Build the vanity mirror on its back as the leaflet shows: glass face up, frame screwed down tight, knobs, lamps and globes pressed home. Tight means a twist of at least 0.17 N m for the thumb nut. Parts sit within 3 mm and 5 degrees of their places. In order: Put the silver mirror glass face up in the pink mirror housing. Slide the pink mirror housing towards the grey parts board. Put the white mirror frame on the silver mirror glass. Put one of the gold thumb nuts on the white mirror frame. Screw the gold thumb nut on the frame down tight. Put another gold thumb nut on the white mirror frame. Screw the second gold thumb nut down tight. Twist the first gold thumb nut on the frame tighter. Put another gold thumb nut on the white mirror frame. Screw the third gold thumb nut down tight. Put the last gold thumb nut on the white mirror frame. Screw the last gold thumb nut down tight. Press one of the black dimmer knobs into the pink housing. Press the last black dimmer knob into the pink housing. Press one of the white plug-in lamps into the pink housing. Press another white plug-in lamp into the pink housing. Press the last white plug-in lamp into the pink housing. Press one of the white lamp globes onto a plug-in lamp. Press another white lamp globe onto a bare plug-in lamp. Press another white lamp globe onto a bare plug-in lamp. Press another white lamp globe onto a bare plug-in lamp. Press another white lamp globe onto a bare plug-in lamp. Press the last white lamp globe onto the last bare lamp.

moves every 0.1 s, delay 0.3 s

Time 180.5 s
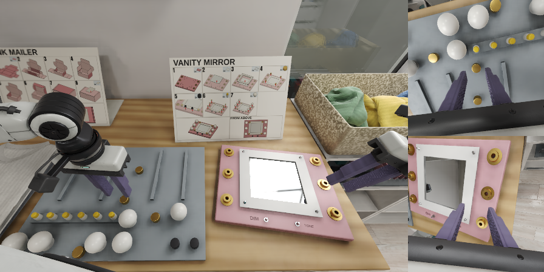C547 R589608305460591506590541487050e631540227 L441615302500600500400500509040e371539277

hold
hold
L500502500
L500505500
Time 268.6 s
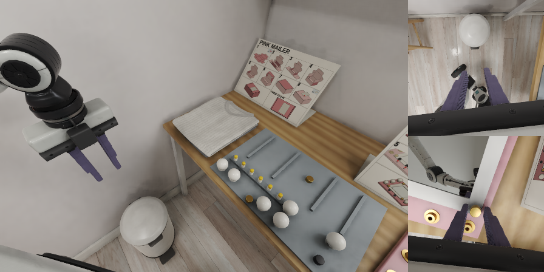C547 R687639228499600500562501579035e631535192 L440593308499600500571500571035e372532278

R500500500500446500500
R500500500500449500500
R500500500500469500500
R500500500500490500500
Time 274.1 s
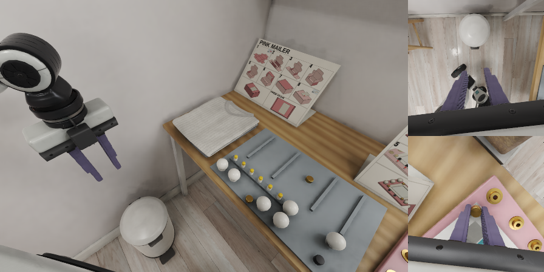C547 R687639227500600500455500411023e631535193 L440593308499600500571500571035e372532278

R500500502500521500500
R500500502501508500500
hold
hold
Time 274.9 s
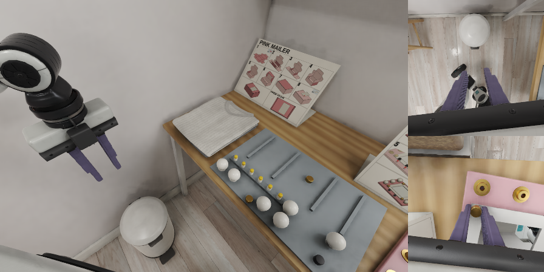C547 R687639227500600499414499450023e631535193 L440593308499600500571500571035e372532278

R500500502501537499500
R500500502500534500500
R500500501500521500500
hold
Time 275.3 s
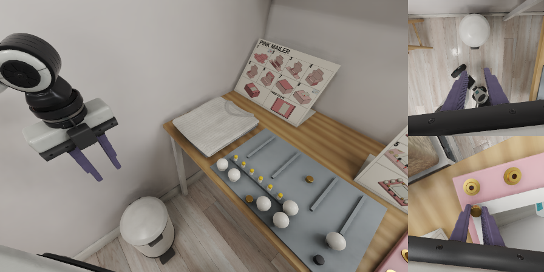C547 R687639227500600499400500501023e631534193 L440593308499600500571500571035e372532278

hold
hold
R500500501500523500500
R500500500500542500500
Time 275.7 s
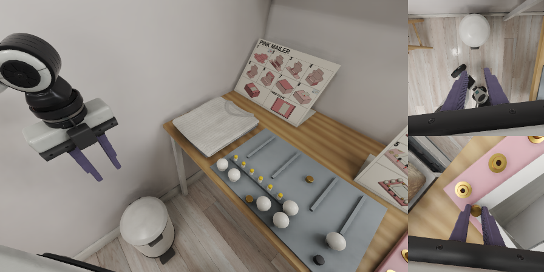C547 R687639227500600499404500526023e631534193 L440593308499600500571500571035e372532278

R500500500500530500500
hold
R499500500
hold
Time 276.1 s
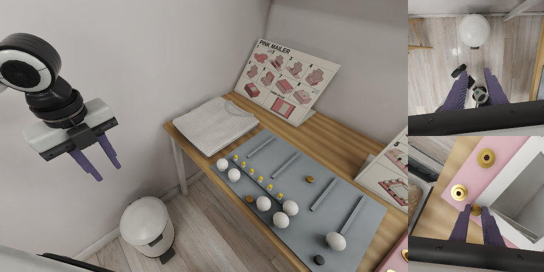C547 R687639227500600499420500559023e631534193 L440593308499600500571500571035e372532278

R499500500500500501490
R499500499
R499499499500500500514
R499499499500500500511
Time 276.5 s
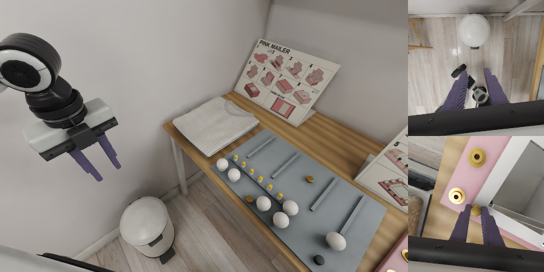C547 R687639227500600499422500562023e631535193 L440593308499600500571500571035e372532278

hold
hold
R500500500500496500500
R500500500500477500500
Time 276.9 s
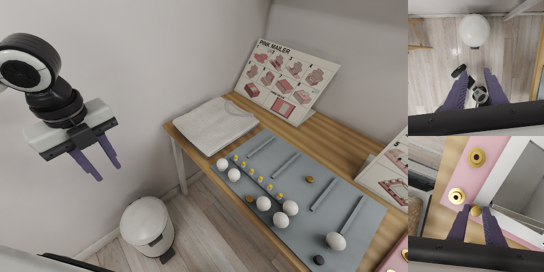C547 R687639227500600499422500563034e631534193 L440593308499600500571500571035e372532278

R500500500500456500500
R500500500500447500500
R500500500500446500500
R500500500500446500500
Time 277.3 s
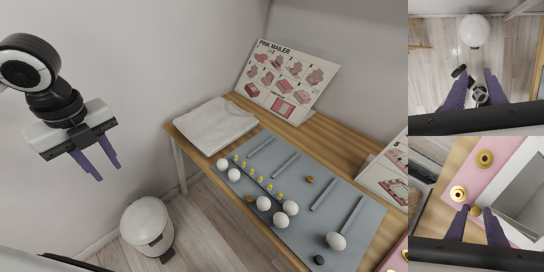C547 R687639227500600499405500532034e631534193 L440593308499600500571500571035e372532278

R500500500500446500500
R501500500500446500500
R501500500500446500500
R500500500501446500500
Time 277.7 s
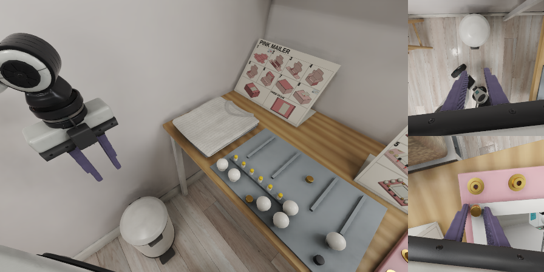C547 R687639227500600499412500452034e631534193 L440593308499600500571500571035e372532278

R500500500501445500500
R500500500500445500500
R500500500500446500500
R500500500500446500500
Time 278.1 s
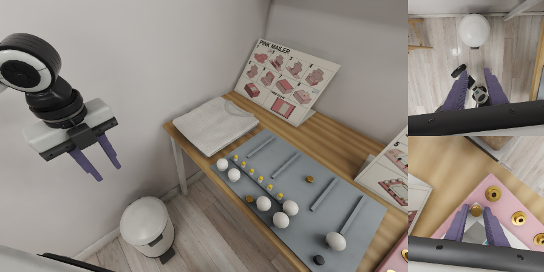C547 R687639228500600500477500403034e631534193 L440593308499600500571500571035e372532278

R500500500500450500500
R500500500500469500500
hold
hold
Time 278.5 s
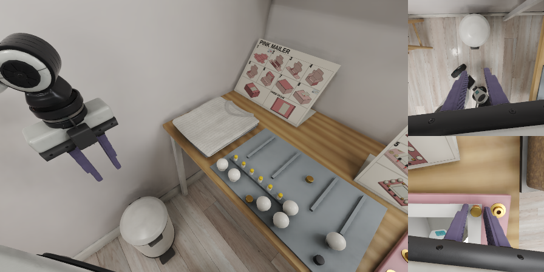C547 R687639228500600500547500412034e631534193 L440593308499600500571500571035e372532278

R500500501500500500500
R500500500500500500466
R500500500
hold
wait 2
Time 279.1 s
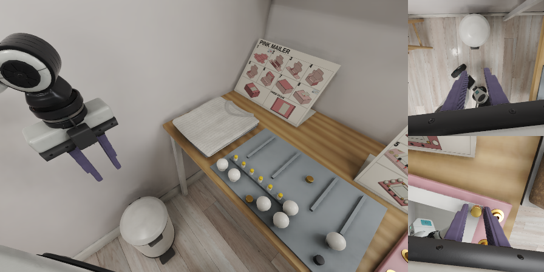C547 R687639228500600500562500422034e631534193 L440593308499600500571500571035e372532278

hold
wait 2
R500500500500523500500
R500500501500542500500
R500500501500531500500
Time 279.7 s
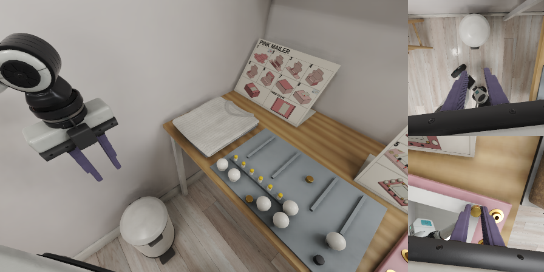C547 R687639228500600500562500422023e631534193 L440593308499600500571500571035e372532278

R500500501500512500500
hold
hold
R500500501500512500500
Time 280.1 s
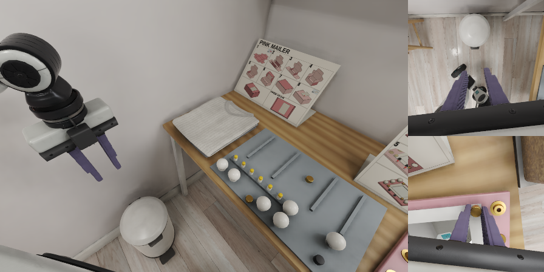C547 R687639228500600500527500404023e631534193 L440593308499600500571500571035e372532278

R500500501500522500500
R500500501500516500500
hold
R500500501500502500500
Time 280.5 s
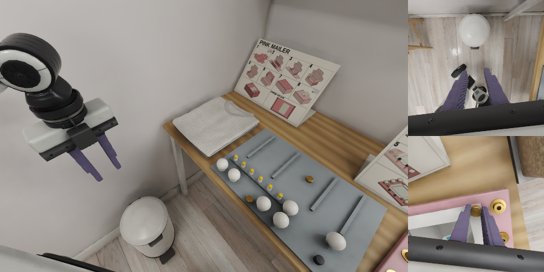C547 R687639228500600500515500401023e631535193 L440593308499600500571500571035e372532278

hold
R500500501501502500515
hold
R500500501500501500500
hold
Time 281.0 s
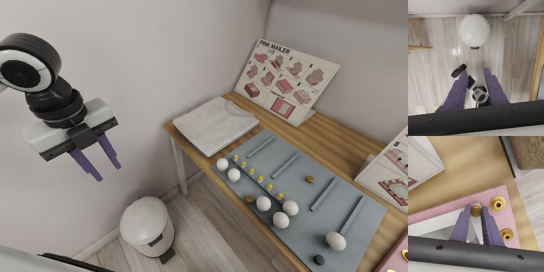C547 R687639228500600500506500400023e631534193 L440593308499600500571500571035e372532278

hold
R500500499
R500499499
R500494500
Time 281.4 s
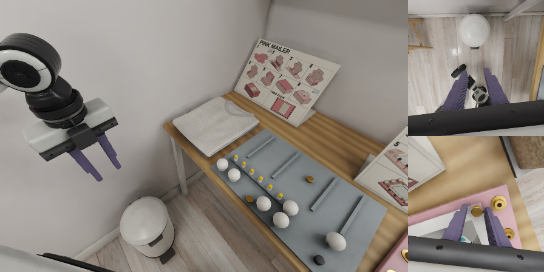C547 R687639228500600500505500400038e631535193 L440593308499600500571500571035e372532278

R499489500
R496483501500498500500
R491482502500495500500e497482494
R485487504500490500500
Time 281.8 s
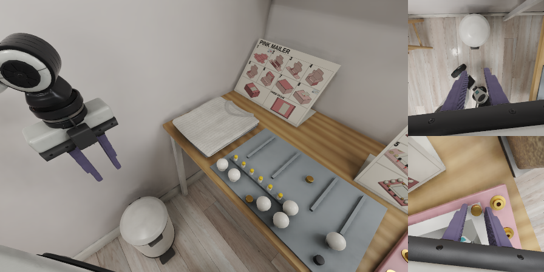C547 R687636228500600500505500400038e631532192 L440593308499600500571500571035e372532278

R480494506500485500500
R477498506500482501500
R475500507500481501500
R475500507500482500500
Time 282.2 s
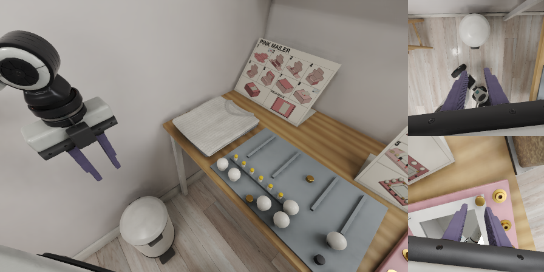C547 R681630230501600500519500402038e630523190 L440592308499600500571500571035e372532278

R475500507500482500500
R475500507501482501500
R475500507500482501500
R474500507500482500500
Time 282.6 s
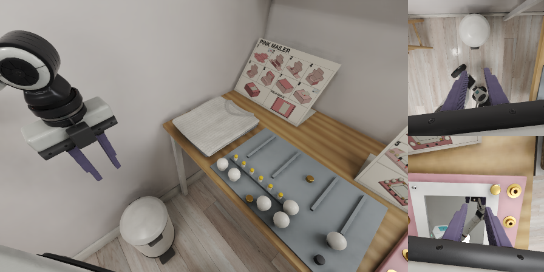C547 R670630233501600500546500411038e628517189 L440592308499600500571500571035e372532278

R474500506500482500500
R474500506500482501500
R474500507500482501500
R475500508500482500500
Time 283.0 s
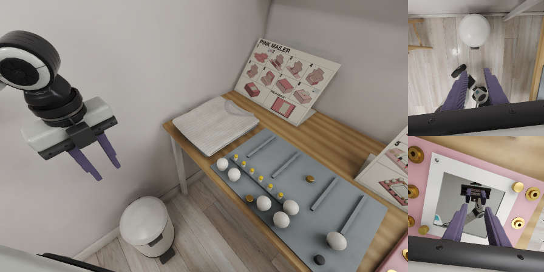C547 R658630236501600500569500428038e627513188 L440592308499600500571500571035e372532278

R475500507500482500500
R474499507500482501500
R474499507500482501500
R474500507500482501500
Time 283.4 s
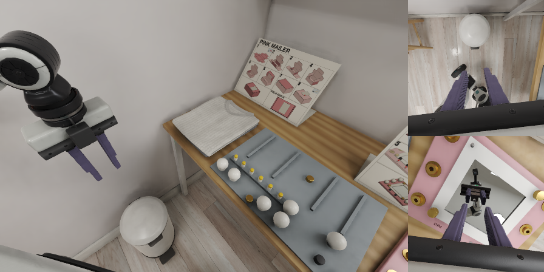C547 R648630239501600500585500447038e626511188 L440592308499600500571500571035e372532278

R474501507501482500500
R475501507500482500500
R476500508500482501500
R478502507500482501500
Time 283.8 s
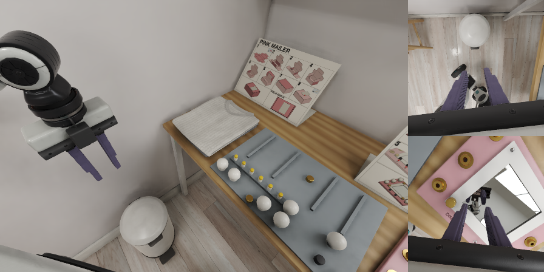C547 R635630242500600501597500476038e626510189 L440592308499600500571500571035e372532278

R481504505500484500500
R486510504500490500500
R491516502
R496516501
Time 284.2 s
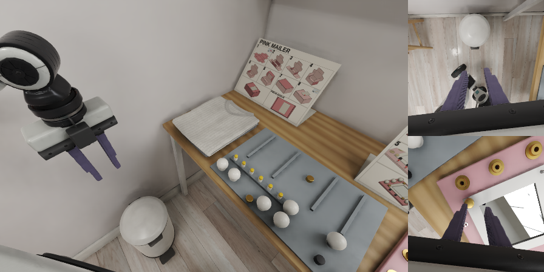C547 R626630245500600500600500503038e627512190 L440592308499600500571500571035e372532278

R499512500
R500506500
hold
hold
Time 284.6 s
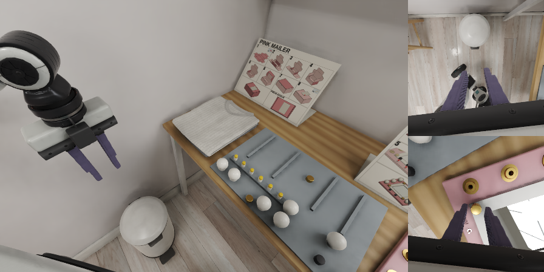C547 R623637246500600500600500506038e629518191 L440592308499600500571500571035e372532278

hold
R500501500500500500492
R500502501500500500462
hold
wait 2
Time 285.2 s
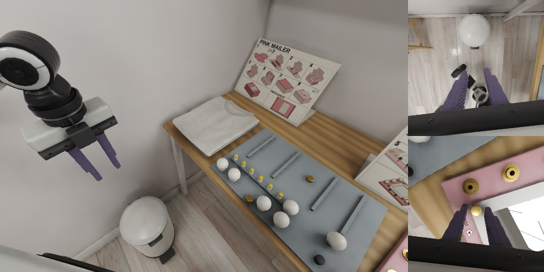C547 R623638246500600500600500506038e629519191 L440592308499600500571500571035e372532278

hold
hold
R500500500500523500500
R500500500500546500500
R500500500500554500500
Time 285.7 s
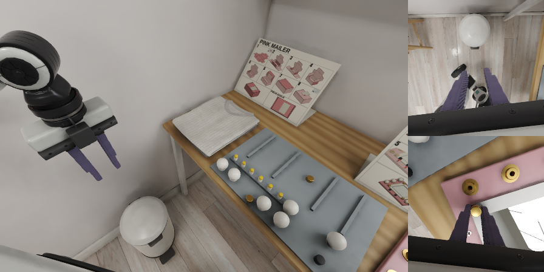C547 R623638246500600500600500506023e629519191 L440592308499600500571500571035e372532278

R500500500500554500500
R500500500500554500500
R500500500500555500500
R499500500500555500500
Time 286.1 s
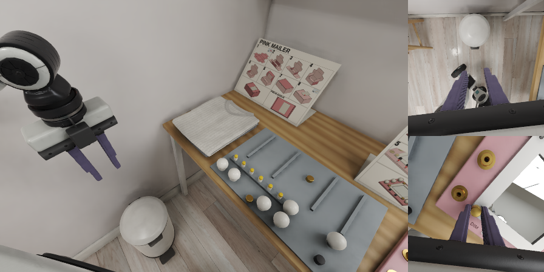C547 R623638246500600500583500444023e629519191 L440592308499600500571500571035e372532278

R499500500500555500500
R499500500500556500500
R500500500500552500500
R500500500500532500500
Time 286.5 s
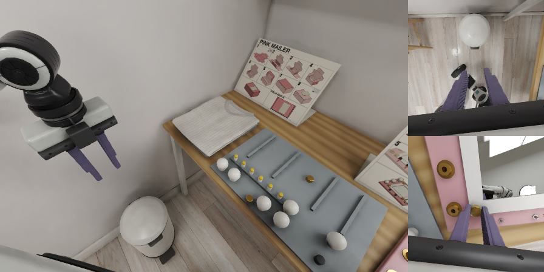C547 R624638246500600500505500400023e629519190 L440592308499600500571500571035e372532278

hold
hold
hold
R500500500500511500500
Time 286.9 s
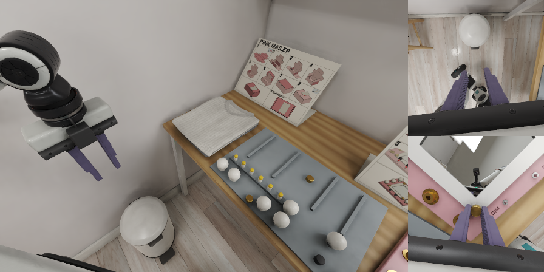C547 R624638246501600500458501409022e629520190 L440592308499600500571500571035e372532278

R500500500500519501500
R500500500500514501500
R500500500499506500500
hold
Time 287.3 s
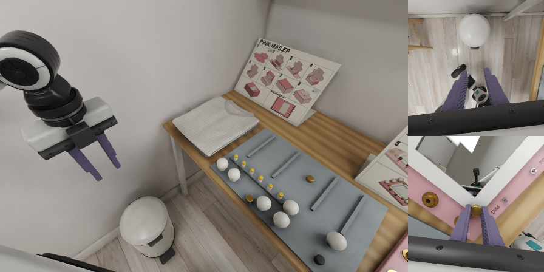C547 R624638246500600500446500416022e629520190 L440592308499600500571500571035e372532278

hold
R500500500500501500516
hold
hold
hold
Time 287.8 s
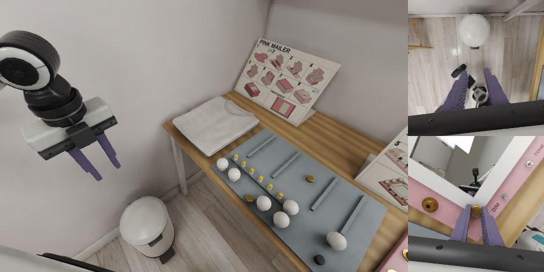C547 R624638246500600500443500418022e629520190 L440592308499600500571500571035e372532278

R500499500
R500494500
R500487500
R499480500
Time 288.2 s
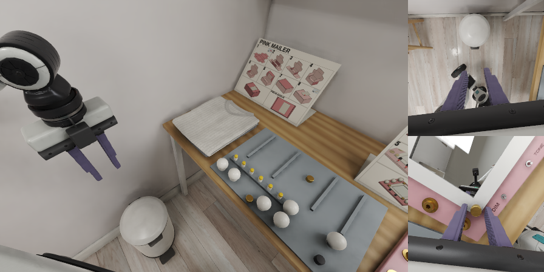C547 R624638246500600500442500419038e629520190 L440592308499600500571500571035e372532278

R497476501500499500500
R494479504500495500500
R490485507500490500500
R487492511500485501500
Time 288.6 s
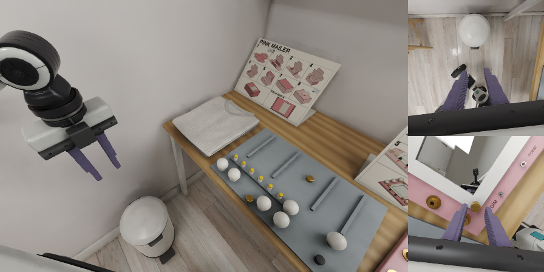C547 R623631246501600500442500419038e628516189 L440592308499600500571500571035e372532278

R484497513500483501500
R482500513500482500500
R481500513500481500500
R481500513500482500500
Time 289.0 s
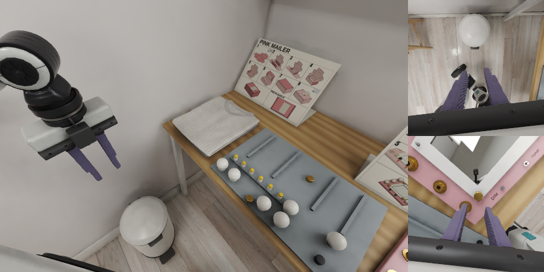C547 R617625251500600500460500408038e628516189 L440592308499600500571500571035e372532278

R482500512500482500500
R482500512500482500500
R482500513500482500500
R482501514500482500500
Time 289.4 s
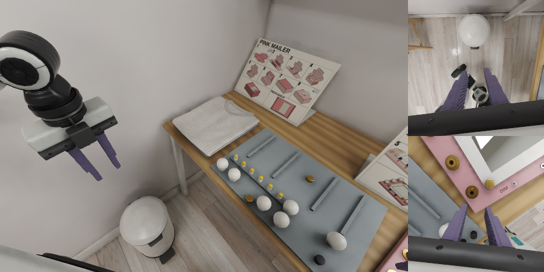C547 R609625256500600500488500401038e630526192 L440592308499600500571500571035e372532278

R483501514501482500500
R482500513501482500500e498532513
R481500513500482500500e497531516
R481500514500482500500e496532518
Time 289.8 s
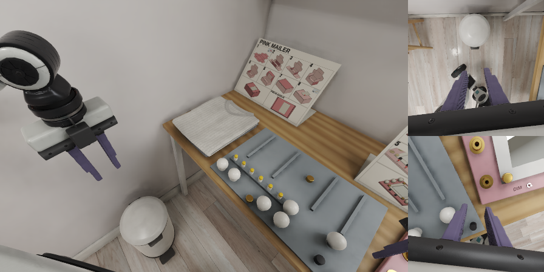C547 R601625263500600500516500401038e632542195 L440592308499600500571500571035e372532278

R482501513500482500500
R482500513500481500500
R482500513500482500500
R481501513500482500500
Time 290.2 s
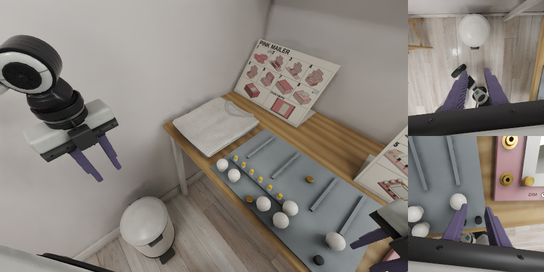C547 R594626268500600500540500408038e631554201 L440593308499600500571500571035e372532278

R482500514500482500500
R482500514500482500500
R482500513501482500500
R482500513501482501500
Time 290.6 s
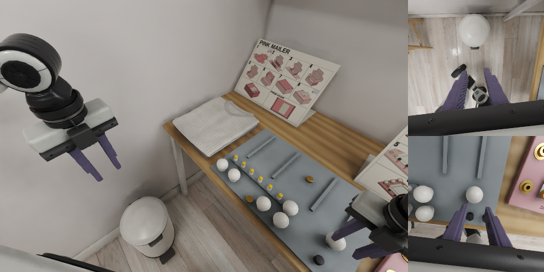C547 R585626275500600500567500426038e627567213 L440593308499600500571500571035e372532278

R482500513500482500500
R482500513500482500500
R482500513500482500500e493503522
R482500513500482500500e495497523
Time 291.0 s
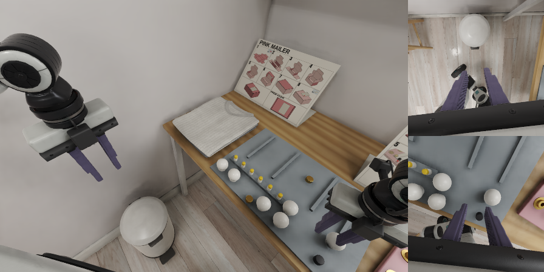C547 R578626280500600501583501444038e624571220 L440593308499600500571500571035e372532278

R481500513500482501500
R481500513500482501500e492500521
R481500513501482500500e493495522
R482500514501482500500e493495522
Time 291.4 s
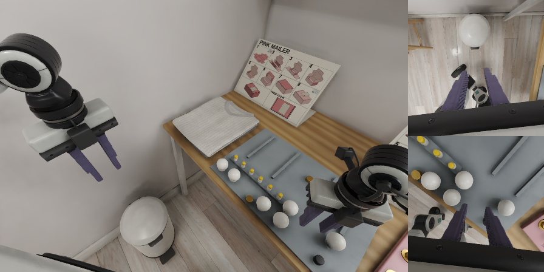C547 R569626287500600500596500473038e619573233 L440593308499600500571500571035e372532278

R482500513500482500500
R482499513500482500500
R482499513500482501500
R482499513500482501500
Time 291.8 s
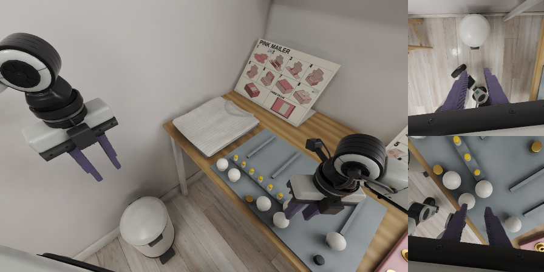C547 R561626293500600500600500501038e615572243 L440593308499600500571500571035e372532278

R482500513501482500500
R482500513501482500500
R482500513500482500500
R482500513500482500500
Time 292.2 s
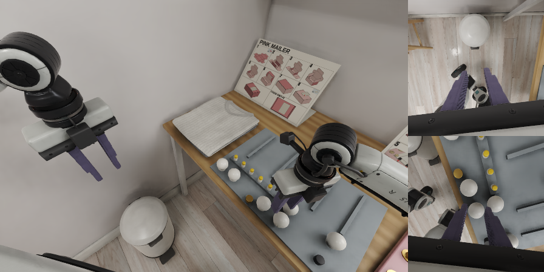C547 R552626298500600500596500529038e610572251 L440593308499600500571500571035e372532278

R481500513501482501500
R482500513501482501500
R483500513500482500500
R485502512500484500500
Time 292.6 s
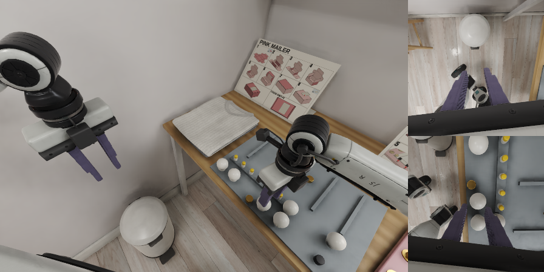C547 R544626304499600500584501555038e603571259 L440593308499600500571500571035e372532278

R487504509501487500500
R492506505501492500500
R497508503
R499506501
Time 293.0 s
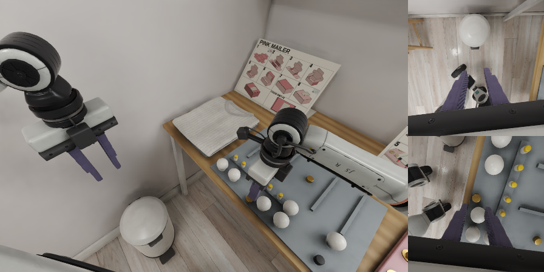C547 R538627309499600500568500573038e597570265 L440593308499600500571500571035e372532278

hold
hold
hold
R500505500
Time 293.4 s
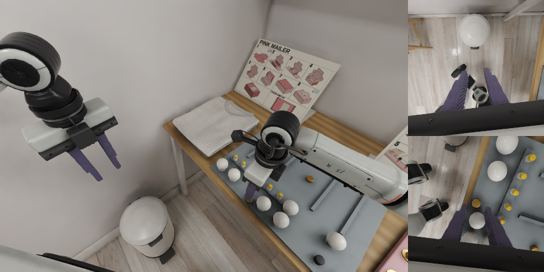C547 R537629310499600500566500575038e597570265 L440593308499600500571500571035e372532278

R500510500
R500514500
R500516500
R500516500
R500515500
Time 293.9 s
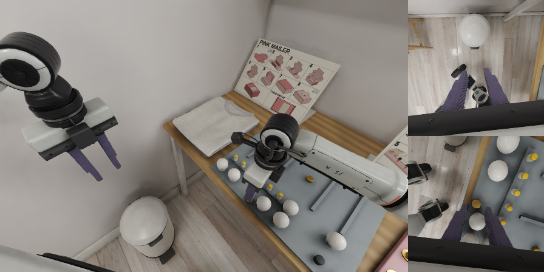C547 R537632310499600500566500575038e596572264 L440593308499600500571500571035e372532278

R500514500
R500514500
R500511501
R500507500
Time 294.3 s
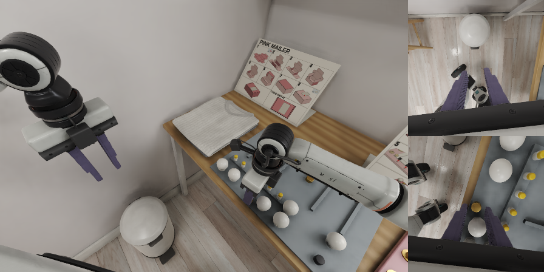C547 R537639310499600500566500575038e596574263 L440593308499600500571500571035e372532278

R499504500
hold
R500500500
hold
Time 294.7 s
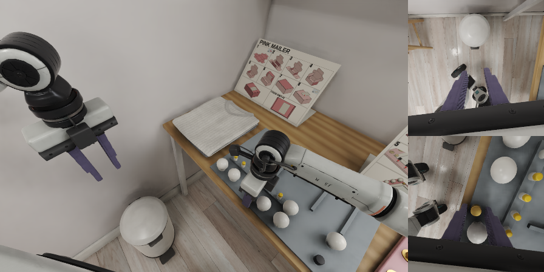C547 R537643310499600500566500575038e595576262 L440593308499600500571500571035e372532278

hold
hold
R500500500500500500462
hold
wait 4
